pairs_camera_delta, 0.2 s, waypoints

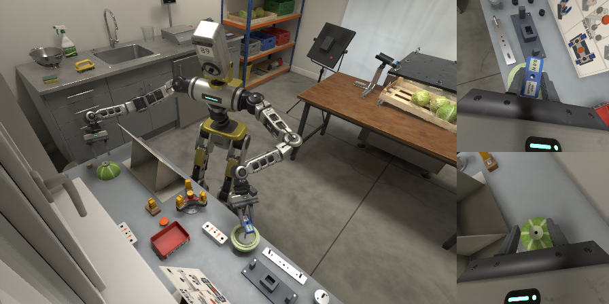R -679 16 1334, 28 96 6, -88 28 -38, 54. L 78 288 1020, 16 99 2, -95 16 -25, 32. Base. Camera 1041, 4 -76 -65

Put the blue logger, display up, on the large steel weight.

R: position x=+0 y=+0 z=+0 | L: position x=+0 y=+4 z=+5 grip=-32 | base forward=+0 left=+0 turn_left=+0.0
